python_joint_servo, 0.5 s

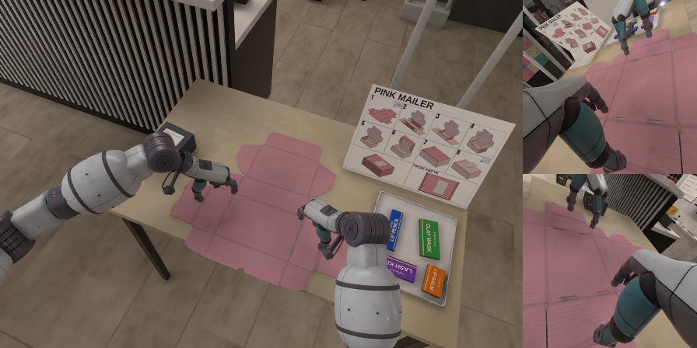R joints 56 32 -20 95 63 -81 -28, 760 -207 52, 0 5 -100, 60 80 5, 58, tips 21 5 153, 21 113 156, 8 54 93. L joints 69 38 -46 97 66 -66 -11, 757 106 53, 0 -5 -100, -61 79 -4, 57, tips 21 -6 153, 21 -111 155, 8 -54 93. Torso joints 478. Base. Camera 290 -219 993, 52 20 -83, 40 -92 3
right.servo_j([0.986, 0.561, -0.353, 1.658, 1.095, -1.409, -0.482])
right.gripper.move(0.058)
right.move_thumb(0.021, 0.005, 0.153)
right.move_index(0.021, 0.113, 0.156)
right.move_middle(0.008, 0.054, 0.093)
left.servo_j([1.206, 0.666, -0.811, 1.700, 1.156, -1.151, -0.188])
left.gripper.move(0.057)
left.move_thumb(0.021, -0.006, 0.153)
left.move_index(0.021, -0.111, 0.155)
left.move_middle(0.008, -0.054, 0.093)
torso.move(0.478)
base.move(0.000, 0.000, 0.000)

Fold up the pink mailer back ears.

right.servo_j([1.125, 0.513, -0.403, 1.381, 1.275, -1.483, -0.896])
right.gripper.move(0.035)
right.move_thumb(0.024, 0.022, 0.136)
right.move_index(0.022, 0.099, 0.145)
left.servo_j([1.273, 0.598, -0.813, 1.465, 1.394, -1.207, -0.647])
left.gripper.move(0.032)
left.move_thumb(0.024, -0.023, 0.134)
left.move_index(0.023, -0.096, 0.142)
left.move_middle(0.008, -0.055, 0.094)
